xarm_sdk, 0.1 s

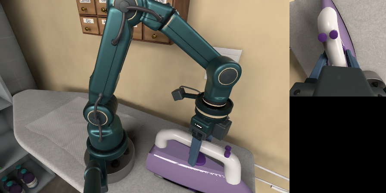R 222 -108 968, 0 0 -100, -90 -43 0, 41. Camera 23 -314 1307, 22 81 -54, 97 -26 0
arm.set_servo_cartesian([222.3, -108.4, 968.4, 179.9, -0.1, -64.5])
arm.set_gripper_position(434)

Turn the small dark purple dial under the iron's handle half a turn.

arm.set_servo_cartesian([222.3, -108.5, 968.4, 180.2, 0.3, -63.9])
arm.set_gripper_position(849)
